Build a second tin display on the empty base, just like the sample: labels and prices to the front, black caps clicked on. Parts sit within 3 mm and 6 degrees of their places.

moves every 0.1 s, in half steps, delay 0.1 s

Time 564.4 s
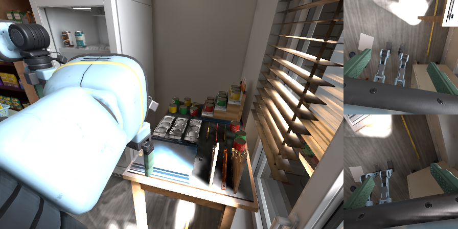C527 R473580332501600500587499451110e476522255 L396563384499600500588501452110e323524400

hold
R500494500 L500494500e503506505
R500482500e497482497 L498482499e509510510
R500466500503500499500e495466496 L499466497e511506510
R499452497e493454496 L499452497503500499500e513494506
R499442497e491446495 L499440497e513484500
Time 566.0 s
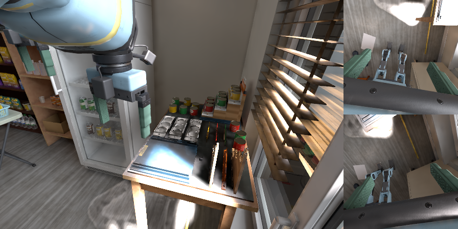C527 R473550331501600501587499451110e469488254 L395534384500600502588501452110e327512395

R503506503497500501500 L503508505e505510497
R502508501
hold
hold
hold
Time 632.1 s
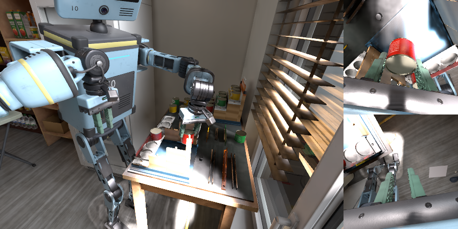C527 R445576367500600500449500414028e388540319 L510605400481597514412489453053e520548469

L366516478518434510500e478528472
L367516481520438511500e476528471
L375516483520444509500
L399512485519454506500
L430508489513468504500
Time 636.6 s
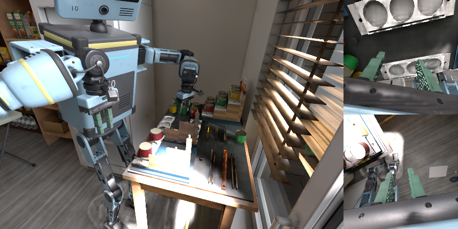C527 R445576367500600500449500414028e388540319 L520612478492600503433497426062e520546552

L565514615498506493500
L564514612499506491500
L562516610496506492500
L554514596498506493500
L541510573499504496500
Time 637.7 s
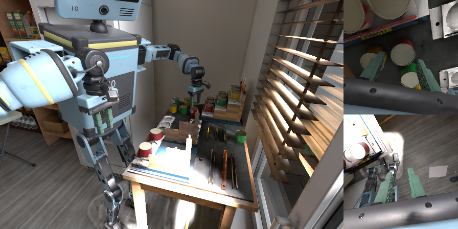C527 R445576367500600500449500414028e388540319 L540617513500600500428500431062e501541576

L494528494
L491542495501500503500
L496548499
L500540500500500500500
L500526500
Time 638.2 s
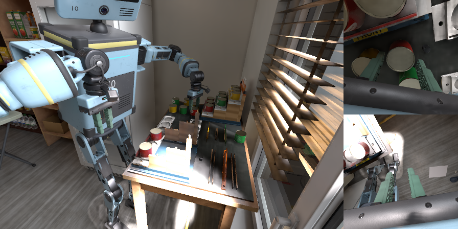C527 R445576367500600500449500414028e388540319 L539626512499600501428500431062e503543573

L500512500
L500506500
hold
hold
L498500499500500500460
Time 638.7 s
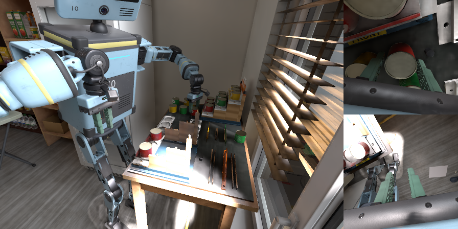C527 R445576367500600500449500414028e388540319 L539629512499600500428500431062e503544573

L498500499500500500460
L500500500500500500460
L500500500500500500490
L500492500500500500490
L500480500500500500490
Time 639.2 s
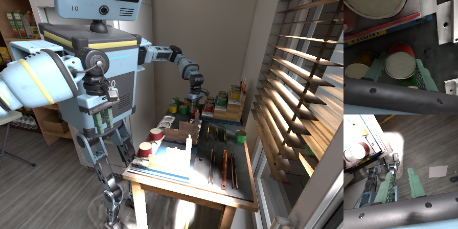C527 R445577367500600500449500414028e388540319 L539629512499600501428500431053e503544573

L500466500
L500454500
L500458500
L500480500
hold
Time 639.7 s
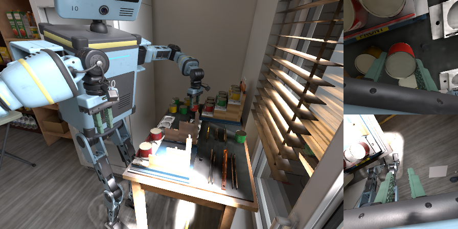C527 R445576367500600500449500414028e388540319 L538620512500600500428500431053e501541575

hold
hold
L485484474501504498500
L469468447501508498500
L455456422499512497500e530498472
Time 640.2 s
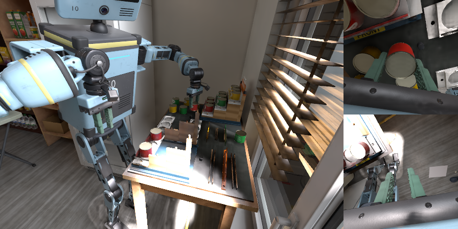C527 R445576367500600500449500414028e388540319 L536617507500600501426501433053e503542573

L446448404499516497500
L442444396499518497500
L440446396498518499500
L441450394500520500500
L439454393501524498500e566496398
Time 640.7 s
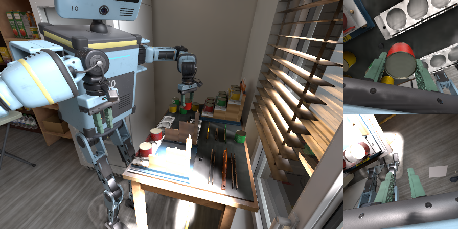C527 R445576367500600500449500414028e388540319 L520603480503600500416502446053e518542557

L438460390499526497500e562494384
L434466389499528497500e555494373
L429474392499532496500e544496361
L428476394500534494500e531492356
L428488394501534496500e516496351
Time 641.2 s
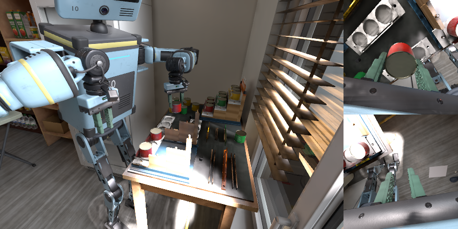C527 R445576367500600499449500414028e388540319 L502594451507600499404506471053e531541521

L429502392501532498500e502502351
L429516390501532496500e488508355
L433526391501534496500e475514361
L436532394501532498500e464518374
L443540401501528498500e458522391
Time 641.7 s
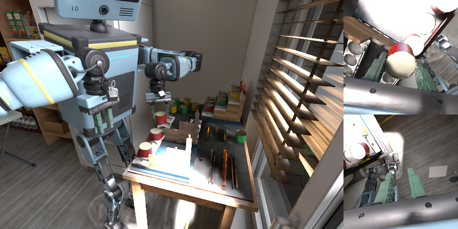C527 R445577367500600500449500414028e388540319 L484599421509600499400509501053e527543482

L456534422499520497500e462518418
L472528446498512499500e473514449
L486516472499506502500
hold
hold
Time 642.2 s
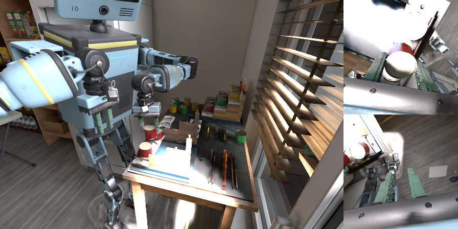C527 R445576367500600500449500414028e388540319 L477605409510599498401510512053e520546469

hold
L499520502501500498500
L499542502
L499548502
L502540501
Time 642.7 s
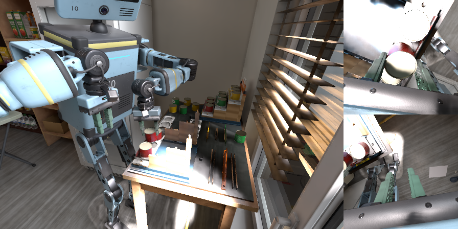C527 R445577367500600500449500414028e388540319 L477612409510599498401511512053e520550469

L500528500
L497518501
L497510501
L498508499501502503500
L500508500501500509500
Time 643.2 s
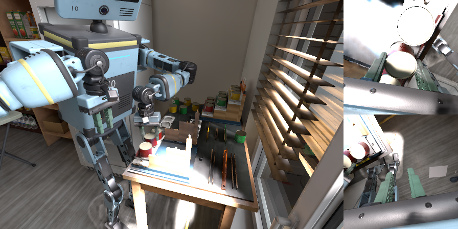C527 R445576367500600500449500414028e388540319 L477617409510599498401510513053e519553470

L502508501503500511500
L503508499503500511500
L503508499503500509500
L503506499503500505500
hold
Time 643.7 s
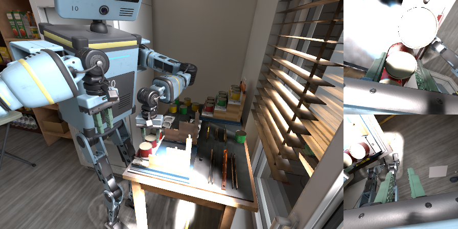C527 R445576367500600500449500414028e388540319 L477619409500600501401500513053e520555472

hold
L500504500500500500510
L500504500500500500509
hold
hold
L500482500
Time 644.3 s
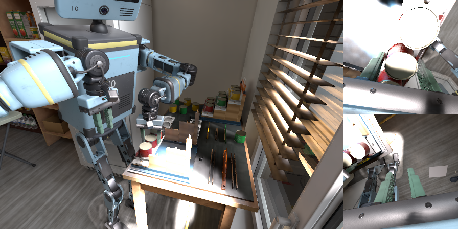C527 R445577367500600500449500414028e388540319 L477619409500600501401500513062e520556472

L500450500
R508506515502492501540 L506440508501500498500
R520516542504480499540 L516458522
R535528571507464498540 L533476545504502499500e524476542
R550536597508450496534 L556478572506504500500e534474568
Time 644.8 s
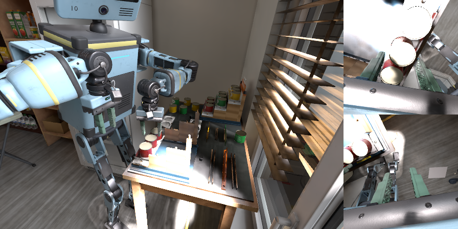C527 R448579373500600502459502409050e397543320 L479609412501600501401501513062e523549476

R555540611508442494500e616530532 L574478588507506498500e537474591
R554544615509440492500e614532543 L582482595509506499500
R554542615510438491500 L590482591511506497500
R552544616510438489500 L599488582511504497500
R552542616510438489500 L609494564511504497500
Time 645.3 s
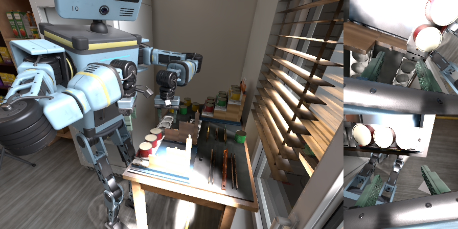C527 R463590403503599510513510401077e428552333 L500604436503600509402501518062e531543503

R552544616508438488500 L619504546514504496500
R550546616509438486500 L624512533514506496500
R548548615508440484500 L625520525513506498500e499492515
R549550613508440482500 L625526523511504497500e499496504
R548552615508442482500 L623532522509504497500e501504498
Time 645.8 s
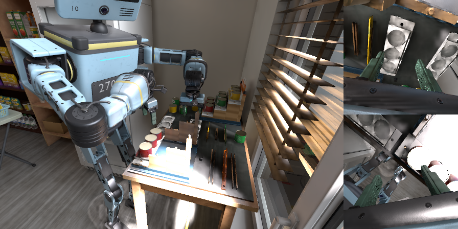C527 R478604437506598521570511430077e448561354 L536607447505598521403500523062e532541511

R545556612508444484500 L620540525508506496500e501512492
R544558608506446481500 L620544525506506496500
R539550591506454481500 L618542525506504496500
R528542568504466487500 L612546525507504498500
R518526540503480491500 L597540520505504497500
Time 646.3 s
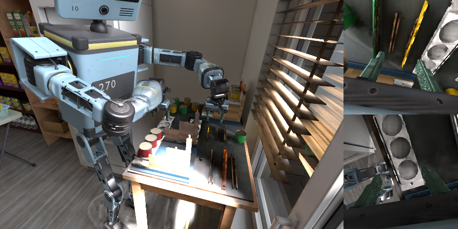C527 R487617462508595529594502466077e457568375 L565617454507596527404499527062e531546506

R508510515501492496500 L574530512503504497500
L544520506503502497500
L517508499
L503502497
hold
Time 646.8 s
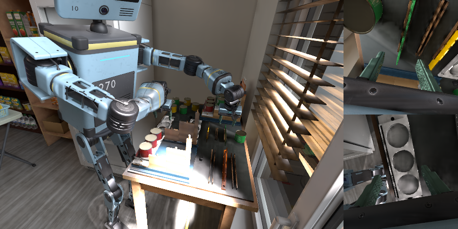C527 R489620465509595530596500472077e457568377 L579622457508595530404499528062e530549500

hold
R502528494
R504554489499500497500e491516497
R503562491
R501556496
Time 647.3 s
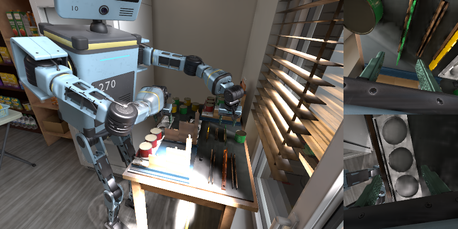C527 R489628464510595529596499472077e456571377 L579622456509595530404500529062e530549500

R500542500
R500524500
R500510500
hold
hold
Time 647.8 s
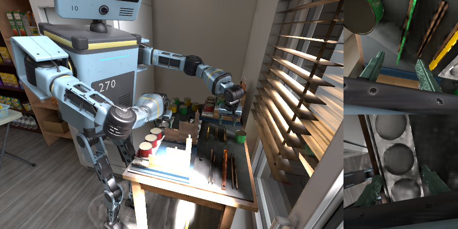C527 R489635464510595529596499472077e454575377 L579622456509595530404500529062e530549500

R500500500500500500460
R500500500500500500460
R500500500500500500460
R500500500500500500490
R500498500500500500490
R500488500500500500490
R502474501
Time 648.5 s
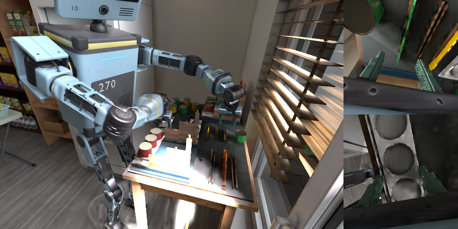C527 R489635464510595529596499472070e454574377 L579622456509595530404500529062e530549500

R502458501 L500500500
R500452500
R498468499
hold
hold
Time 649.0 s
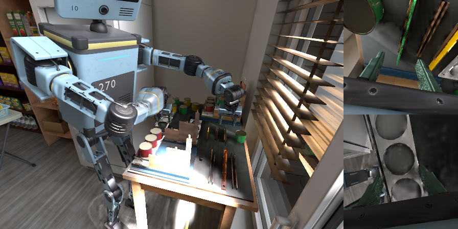C527 R489626464510595529596499471070e456571376 L579622456509595530404500529062e530549500

hold
R497468489
R497436472
R495418446
R494418424499498502500
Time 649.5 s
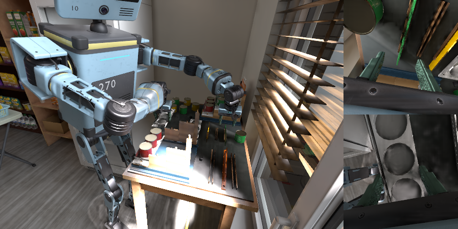C527 R489615458510595529596499471070e456565370 L579622456509595529404500529062e530549500

R495430401e472454415
R497446383e456460405
R501464372502500501500e438472401
R502476368
R503490366
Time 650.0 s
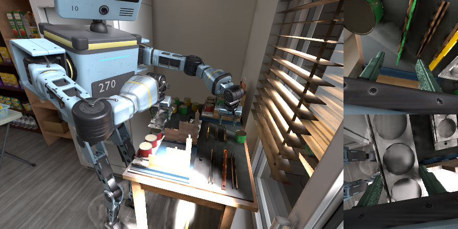C527 R488601426509595530596499472070e442556345 L579622456509595530404500529062e530549500

R503500366
R501512370
R501520378500502500500
R498524404
R499522434
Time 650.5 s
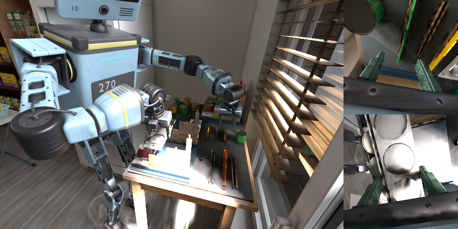C527 R488604394509595530596500472070e422556330 L579622456509595530404500529062e530549500

R500514468500500500500
R501504490
hold
hold
R508502513
R517506525
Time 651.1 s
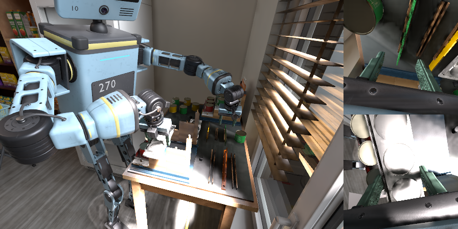C527 R488606390509595530596500472070e421557330 L579622456509595530404500529062e530549500

R520506528
R517504525500502500500e523498512
R510506514
R503508503
R501508498
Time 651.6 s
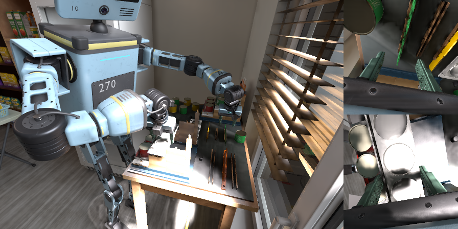C527 R492608395509595530596500471070e425557333 L579622456509595530404500529062e530549500

R501508498
R500510500
R500512500
R500514500
R497516501
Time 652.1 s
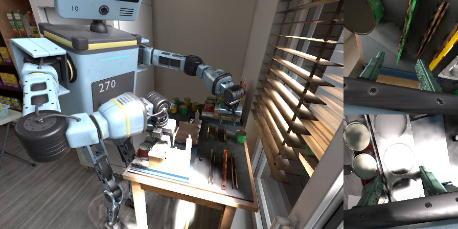C527 R492611395509595530596500471070e425559333 L579622456509595530404500529062e530549500

R497512501
hold
hold
R500504500500500500510 L500500500500500500460
R500504500500500500507 L500500500500500500460
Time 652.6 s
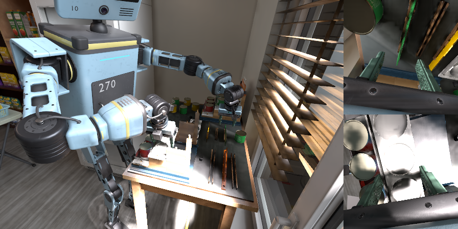C527 R492613395510595530596499471075e425560333 L579622456509595530404500529058e530550500

L500500500500500500460
R500498500 L500498500500500500471
hold
L500500500
R500496500
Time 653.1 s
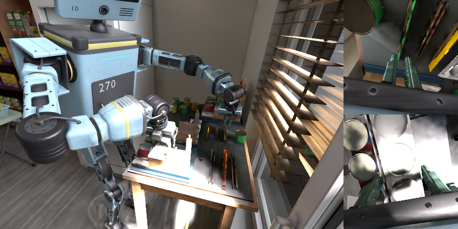C527 R492613395510595530596499471077e425560333 L579622456509595530404500528014e530549500

R500480500
R499464497
R489466488497500501500
R475476475494500504500
R452486448487502506500
